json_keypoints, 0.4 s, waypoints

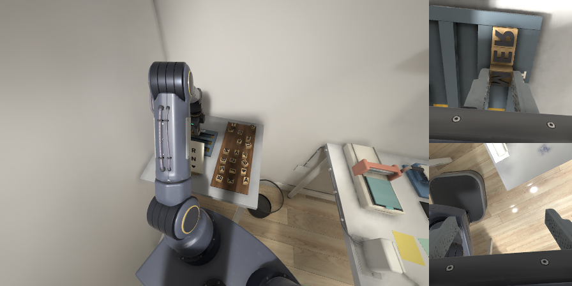R 296 -419 1235, 0 0 -100, 0 -100 0, 110. L 450 465 846, 0 0 -100, 93 38 0, 27. Base. Head 36 52. Camera 33 45 1483, 50 36 -79, 59 -81 0
{"right": {"points": [296.5, -419.3, 1354.6, 296.2, -354.2, 1234.6, 296.2, -484.2, 1234.5]}, "left": {"points": [450.4, 465.0, 965.9, 471.9, 473.6, 845.8, 428.3, 455.9, 845.9]}, "base": [0.0, 0.0, 0.000], "head": [0.630, 0.907]}

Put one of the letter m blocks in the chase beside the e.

{"right": {"points": [296.4, -419.5, 1354.5, 296.3, -354.4, 1234.6, 296.3, -484.4, 1234.5]}, "left": {"points": [450.1, 465.4, 958.1, 469.4, 473.1, 838.0, 430.3, 457.3, 838.1]}, "base": [0.1, 0.0, 0.000], "head": [0.628, 0.907]}
